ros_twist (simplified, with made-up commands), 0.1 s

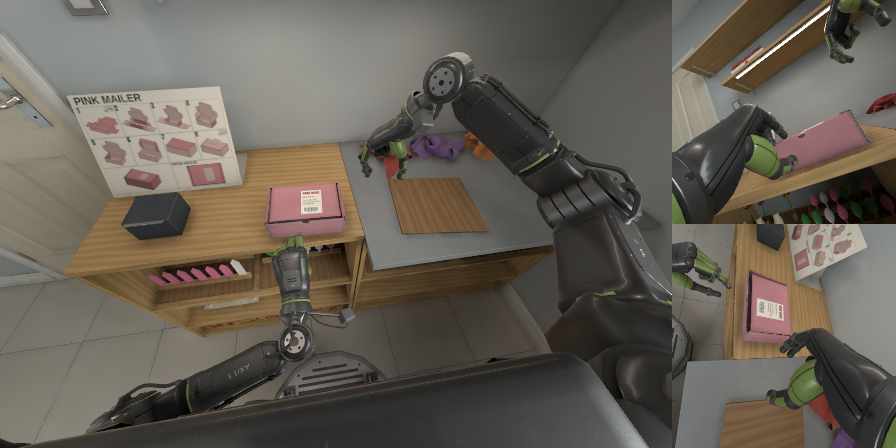R 512 -190 187, -9 -14 -99, 52 84 -17, 64, tips 15 8 124, 24 87 125, 6 87 125, -10 40 66, -21 39 60. L 414 31 63, 89 -7 -46, -46 -10 -88, 17, tips 15 -24 124, 15 -70 125, 6 -43 75, -10 -40 66, -21 -39 60. Base. Head -8 52. Camera 95 -12 542, 61 -9 -79, -14 -99 0

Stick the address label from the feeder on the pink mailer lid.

right_twist: {linear: {x: -0.079, y: -0.106, z: 0.012}, angular: {x: 0.00, y: 0.00, z: 0.00}}
right_gripper: {position: 0.081}
right_thumb: {thumb_x: 0.000, thumb_y: -0.048, thumb_z: 0.000}
right_index: {index_x: 0.000, index_y: 0.048, index_z: 0.000}
right_middle: {middle_x: 0.000, middle_y: 0.043, middle_z: 0.000}
right_ring: {ring_x: 0.000, ring_y: 0.000, ring_z: 0.000}
right_little: {little_x: 0.000, little_y: 0.000, little_z: 0.000}
left_twist: {linear: {x: -0.039, y: 0.191, z: 0.076}, angular: {x: 0.00, y: 0.00, z: 0.00}}
left_gripper: {position: 0.026}
left_thumb: {thumb_x: 0.000, thumb_y: 0.020, thumb_z: 0.000}
left_index: {index_x: 0.000, index_y: -0.020, index_z: 0.000}
left_middle: {middle_x: 0.000, middle_y: 0.000, middle_z: 0.000}
left_ring: {ring_x: 0.000, ring_y: 0.000, ring_z: 0.000}
left_little: {little_x: 0.000, little_y: 0.000, little_z: 0.000}
cmd_vel: {linear: {x: 0.000, y: 0.000}, angular: {z: 0.00}}
head: {pan: 0.00, tilt: 0.00}
